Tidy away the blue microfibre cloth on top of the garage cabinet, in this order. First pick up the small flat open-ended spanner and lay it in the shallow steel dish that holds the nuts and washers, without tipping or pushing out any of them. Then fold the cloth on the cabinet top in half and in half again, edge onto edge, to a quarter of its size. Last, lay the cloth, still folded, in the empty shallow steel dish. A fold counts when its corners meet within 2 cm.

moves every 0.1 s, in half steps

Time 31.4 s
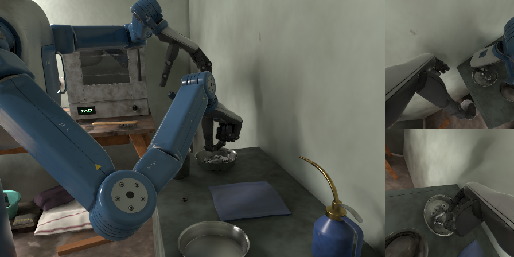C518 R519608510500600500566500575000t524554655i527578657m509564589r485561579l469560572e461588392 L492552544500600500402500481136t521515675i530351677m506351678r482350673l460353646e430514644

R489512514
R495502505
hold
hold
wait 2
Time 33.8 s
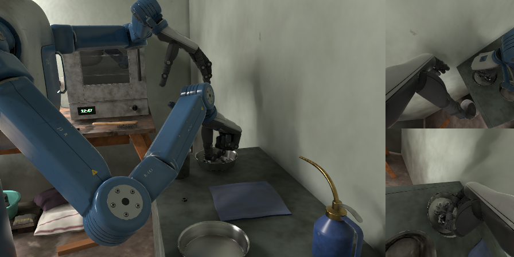C518 R520615511500600500567500574000t524554655i527578657m509564589r485561579l469560572e458592392 L492552544500600500402500481136t521515675i530351677m506351678r482350673l460353646e430513643

hold
hold
Rt500503499i500497499
Rt500499500i500499500
Ri500501500
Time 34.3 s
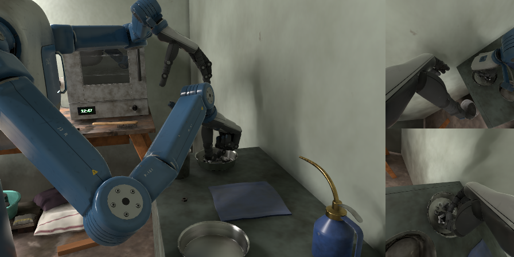C518 R520615511500600500567500574000t524554655i526578658m509564589r485561579l469560572e458592392 L492552544500600500402500481136t521515675i530351677m506351678r482350673l460353646e430513643

Rt500499500
Rt500498500i500503500m500499502r500499501l500499501
Rt500495500i499506500m500499508r500498506l501497504
Rt500494500i499507499m500499508r500498505l502496506
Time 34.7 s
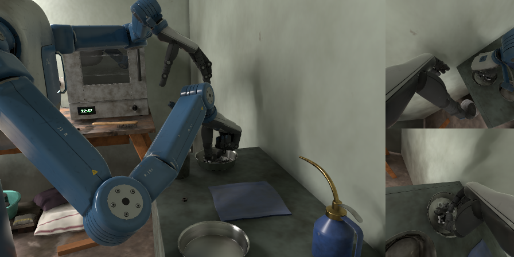C518 R520615511500600500567500574000t524551655i526581658m509563592r485560581l468558574e458592392 L492552544500600500402500481136t521515675i530351677m506351678r482350673l460353646e430513643

Rt500496500m500500509r500498508l501499505
Rm500499507r500500505l501499504
Rm500498506r500501505
Rm499500503r500500503l500500502
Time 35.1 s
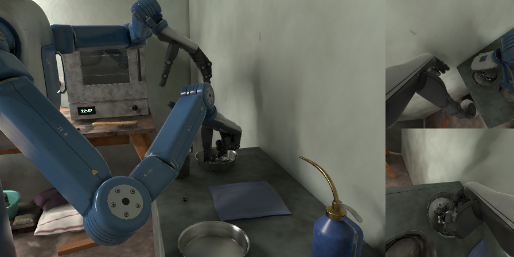C518 R520615511500600500567500574005t524547655i525586657m509562602r486558589l469556580e458592392 L492552544500600500402500481136t521515675i530351677m506351678r482350673l460353646e430513643

Rm499500503r500500503l500500502
R498488498m500501502r500499502l501500502
R498470498r500499502l501500502
R499450496l501500502
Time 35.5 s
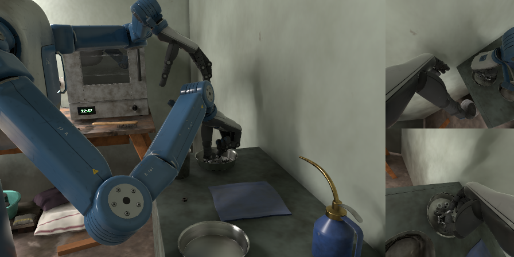C518 R520613510500600500567500574006t524547655i525586657m509562605r486558593l470556583e459591392 L492552544500600500402500481136t521515675i530351677m506351678r482350673l460353646e430513643

R501438494r500499501
R503444473502492498500
R509462443503478493500
R517482411502466491500
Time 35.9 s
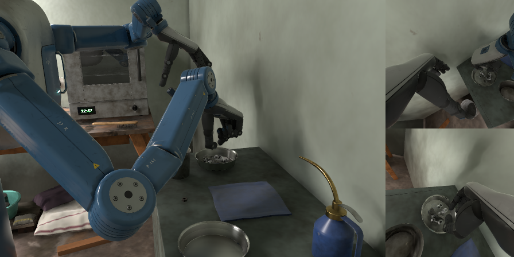C518 R521602505503600501561498579006t524547655i525586657m509562605r486557594l470556584e461586387 L492552544500600500402500481136t521515675i530351677m506351678r482350673l460353646e430513643

R523494390504460491500
R527498379504456491500
R529500374506456491500
R527500375506456491500
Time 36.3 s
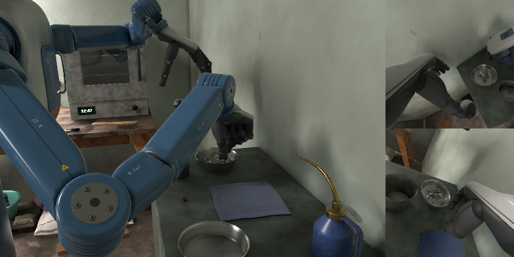C518 R527601481510599505533492594006t524547655i525586657m509562605r486557594l470556584e454577364 L492552543500600500402500481136t521515675i530351677m506351678r482350673l460353646e430513643

R527502375504456491500
R529500376504454491500
R529502376504454491500
R527506385502460491500
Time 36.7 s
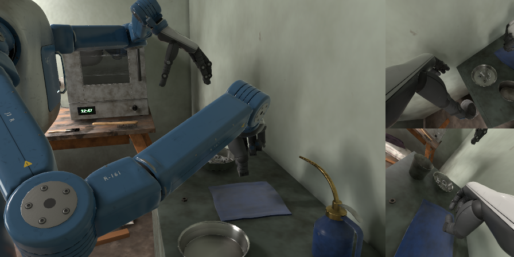C518 R534601456516598513499487599006t524547655i525586657m509562605r486557594l470556584e447569350 L492552543500600500402500481136t521515675i530351677m506351678r482350673l460353646e430513643

R523516398501468494500
R518528415500478498500
R515540430
R512544445498498500500
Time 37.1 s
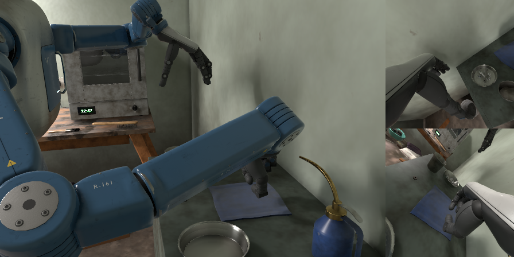C518 R538607437517597518482486597006t524547655i525586657m509562605r486557594l470556584e443568347 L492552543500600500402500481136t521515675i530351677m506351678r482350673l460353646e430513643

R510540455
R504528471
hold
hold
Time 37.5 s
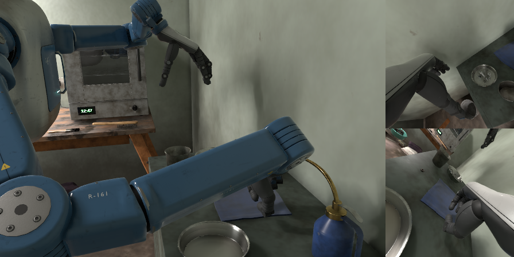C518 R540613430517597517482486597006t524547655i525586657m509562605r486557594l470556584e441569346 L492552543500600501402500481136t521515675i530351677m506351678r482350673l460353646e430513643

hold
hold
hold
hold
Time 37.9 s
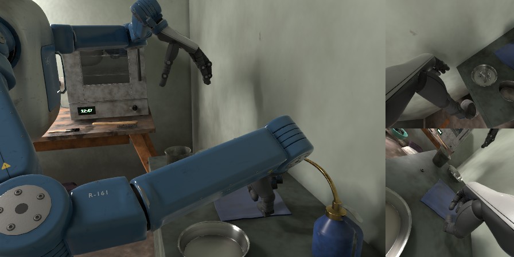C518 R540613431517597517482486597006t524547655i525586657m509562605r486557594l470556584e442568346 L492552543500600500402500481136t521515675i530351677m506351678r482350673l460353646e430513643

hold
hold
hold
hold
hold
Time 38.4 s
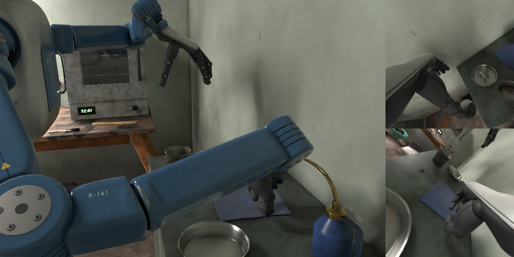C518 R540613431517597517482486597006t524547655i525586657m509562605r486557594l470556584e442568346 L492552543500600500402500481136t521515675i530351677m506351678r482350673l460353646e430513643

hold
hold
hold
hold
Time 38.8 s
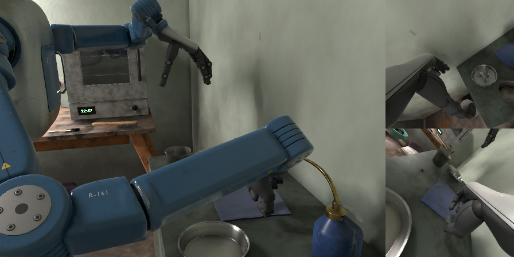C518 R540613431517597517482486597006t524547655i525586657m509562605r486557594l470556584e442568346 L492552543500600501402500481136t521515675i530351677m506351678r482350673l460353646e430513643

hold
hold
hold
hold
hold
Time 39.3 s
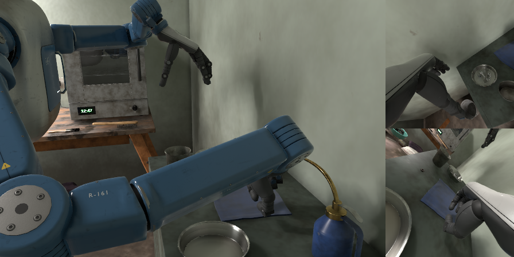C518 R540613431517597517482486597006t524547655i525586657m509562605r486557594l470556584e442568346 L492552543500600500402500481136t521515675i530351677m506351678r482350673l460353646e430513643

hold
hold
hold
hold
hold
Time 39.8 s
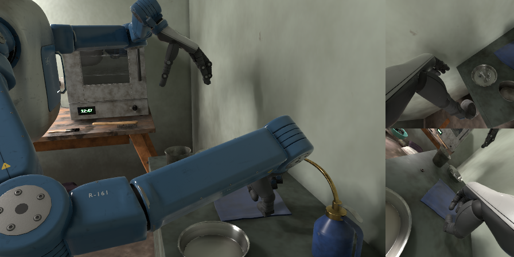C518 R540613431517597517482486597006t524547655i525586657m509562605r486557594l470556584e442568346 L492552543500600501402500481136t521515675i530351677m506351678r482350673l460353646e430513643

hold
hold
hold
hold
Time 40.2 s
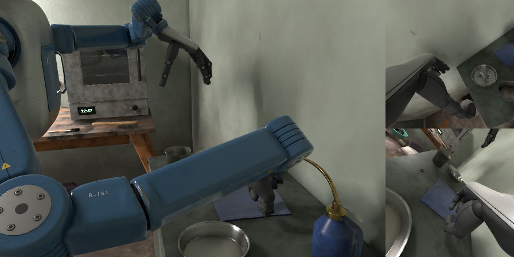C518 R540613431517597517482486597006t524547655i525586657m509562605r486557594l470556584e442568346 L492552543500600500402500481136t521515675i530351677m506351678r482350673l460353646e430513643

hold
hold
hold
hold
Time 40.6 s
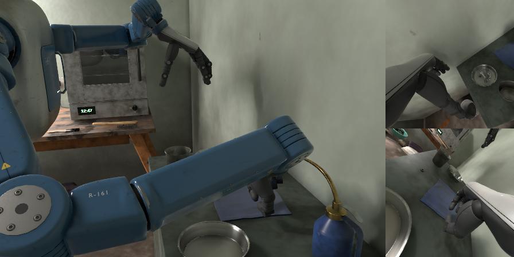C518 R540613431517597517482486597006t524547655i525586657m509562605r486557594l470556584e442568346 L492552543500600501402500481136t521515675i530351677m506351678r482350673l460353646e430513643

hold
hold
hold
hold
hold
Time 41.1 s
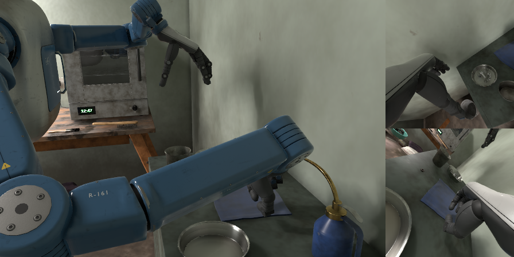C518 R540613431517597517482486597006t524547655i525586657m509562605r486557594l470556584e442568346 L492552543500600500402500481136t521515675i530351677m506351678r482350673l460353646e430513643

hold
hold
hold
hold
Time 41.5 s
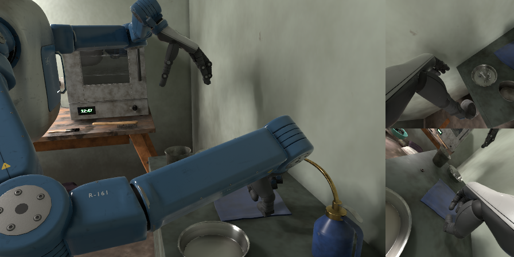C518 R540613431517597517482486597006t524547655i525586657m509562605r486557594l470556584e442568346 L492552543500600501402500481136t521515675i530351677m506351678r482350673l460353646e430513643

hold
hold
hold
hold
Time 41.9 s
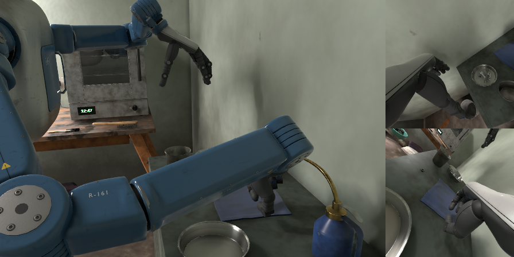C518 R540613431517597517482486597006t524547655i525586657m509562605r486557594l470556584e442568346 L492552543500600500402500481136t521515675i530351677m506351678r482350673l460353646e430513643

hold
hold
hold
hold
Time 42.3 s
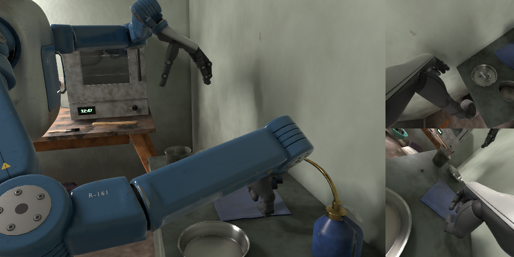C518 R540613431517597517482486597006t524547655i525586657m509562605r486557594l470556584e442568346 L492552543500600501402500481136t521515675i530351677m506351678r482350673l460353646e430513643

hold
hold
hold
hold
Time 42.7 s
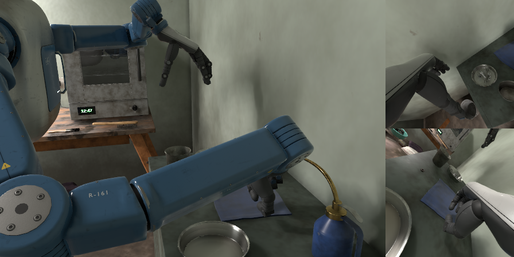C518 R540613431517597517482486597006t524547655i525586657m509562605r486557594l470556584e442568346 L492552543500600500402500481136t521515675i530351677m506351678r482350673l460353646e430513643

hold
hold
R496512501500502500500t500499500i499501500
R496530501500504500500t500495500i499504500
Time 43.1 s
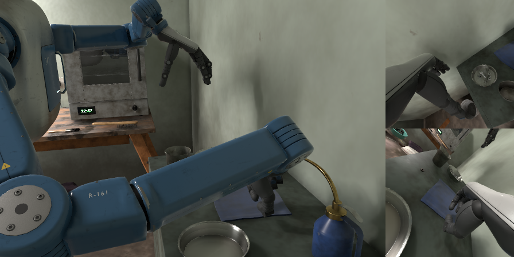C518 R540613431517597517482486597006t524547655i525586657m509562605r486557594l470556584e441569346 L492552543500600500402500481136t521515675i530351677m506351678r482350673l460353646e430513643

R494534503t500494500i499505500
R496526503
R498520500
R498518500
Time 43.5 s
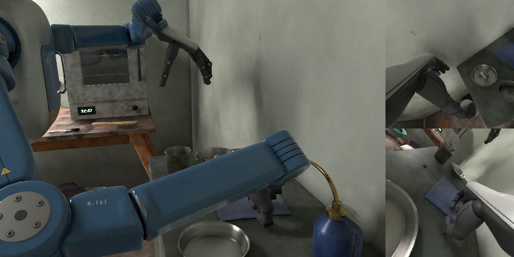C518 R540621431517597517483486598014t524541655i524591657m509562605r486557594l470556584e440571346 L492552543500600500402500481136t521515675i530351677m506351678r482350673l460353646e430513643

R496510501
hold
hold
Rt501499501
Rt501504501i500498500
